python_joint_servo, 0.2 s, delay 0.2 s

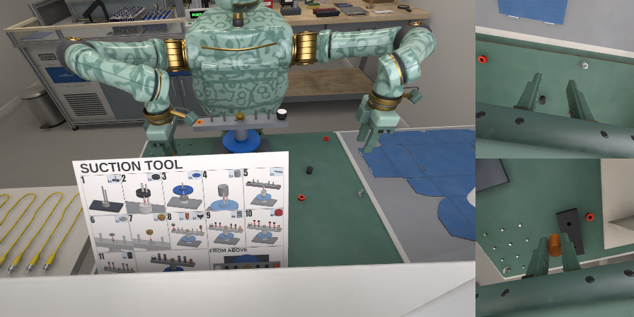R joints 129 44 -107 109 -107 104 -60, 504 -206 139, 0 -2 -100, 100 -3 1, 18. L joints 131 64 -107 107 -115 113 -89, 501 338 145, 1 0 -100, 100 -7 1, 39. Torso joints 194. Base. Camera 986 -5 577, -72 -2 -70, 2 100 -5
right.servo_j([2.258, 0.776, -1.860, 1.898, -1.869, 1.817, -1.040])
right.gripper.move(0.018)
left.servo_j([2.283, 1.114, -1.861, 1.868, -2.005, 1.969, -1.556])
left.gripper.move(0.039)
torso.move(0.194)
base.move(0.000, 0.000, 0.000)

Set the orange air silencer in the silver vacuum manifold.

right.servo_j([2.385, 0.758, -1.768, 2.087, -1.749, 1.890, -1.342])
right.gripper.move(0.000)
